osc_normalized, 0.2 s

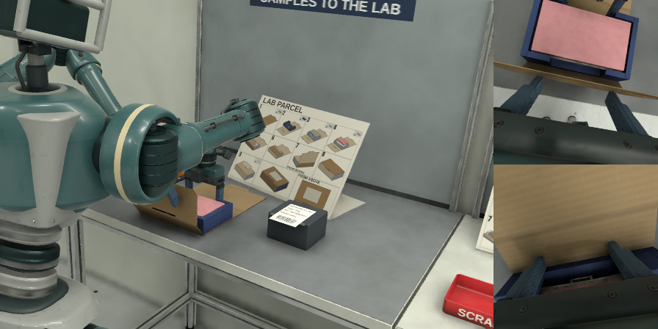R 560 -95 15, 0 0 -100, -19 -98 0, 95. L 368 -57 100, 48 -10 -87, -20 -98 1, 95. Base. Camera -746 -704 665, 88 33 -34, 36 -93 6

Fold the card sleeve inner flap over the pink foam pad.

[0.000, 0.000, 0.000, 0.000, 0.000, 0.000, -0.73, -0.012, -0.002, -0.040, 0.000, 0.000, 0.000, -0.73, 0.000, 0.000, 0.000]
